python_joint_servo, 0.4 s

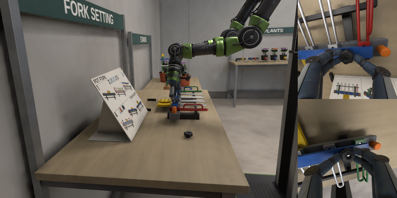R joints -9 25 60 29 -80 97, 603 -106 109, -1 -18 -98, -3 -98 18, 26, tips 0 -22 144, 12 21 146, -12 21 146. L joints -2 22 65 -29 -82 -98, 599 234 109, -5 -18 -98, 21 96 -18, 26, tips 0 22 144, 12 -21 146, -12 -21 146. Torso joints 836. Base. Camera 534 1370 396, 17 -95 -24, -99 -17 -4
right.servo_j([-0.164, 0.428, 1.050, 0.513, -1.399, 1.696])
right.gripper.move(0.026)
right.move_thumb(0.000, -0.022, 0.144)
right.move_index(0.012, 0.021, 0.146)
right.move_middle(-0.012, 0.021, 0.146)
left.servo_j([-0.029, 0.376, 1.129, -0.510, -1.423, -1.705])
left.gripper.move(0.026)
left.move_thumb(0.000, 0.022, 0.144)
left.move_index(0.012, -0.021, 0.146)
left.move_middle(-0.012, -0.021, 0.146)
torso.move(0.836)
base.move(0.000, 0.000, 0.000)

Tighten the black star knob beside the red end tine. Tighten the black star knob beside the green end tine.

right.servo_j([-0.196, 0.353, 1.164, 0.201, -1.024, 2.724])
right.gripper.move(0.011)
right.move_thumb(0.000, -0.005, 0.138)
right.move_index(0.012, 0.007, 0.141)
right.move_middle(-0.012, 0.009, 0.142)
left.servo_j([0.002, 0.306, 1.234, -0.206, -1.051, -2.725])
left.gripper.move(0.011)
left.move_thumb(0.000, 0.005, 0.138)
left.move_index(0.012, -0.007, 0.141)
left.move_middle(-0.012, -0.006, 0.141)
